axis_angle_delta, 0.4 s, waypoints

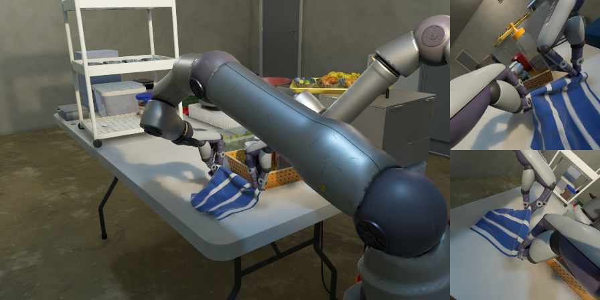R 551 233 59, -1 6 -100, 86 51 2, 0, tips 17 42 138, 23 55 138, 5 53 139, -12 53 134. L 643 328 83, 17 -24 -96, -53 79 -29, 0, tips 17 -43 138, 23 -58 139, 6 -55 139, -12 -53 134. Camera -368 519 481, 93 -20 -32, -22 -98 -3

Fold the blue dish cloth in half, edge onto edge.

right position: -0.1 -0.3 -0.4; rotation: 0.05 0.24 0.97 0.1; thumb: 0.2 2.2 -0.8; index: -0.1 -1.2 -0.5; middle: 0.0 -0.7 -0.4; ring: -0.1 0.1 0.0
left position: 0.1 -0.2 -0.8; rotation: 0.26 0.55 0.80 0.9; gripper: 0.1; thumb: 0.1 -2.0 -0.8; index: -0.1 1.1 -0.4; middle: 0.0 0.8 -0.4; ring: -0.1 -0.1 0.0
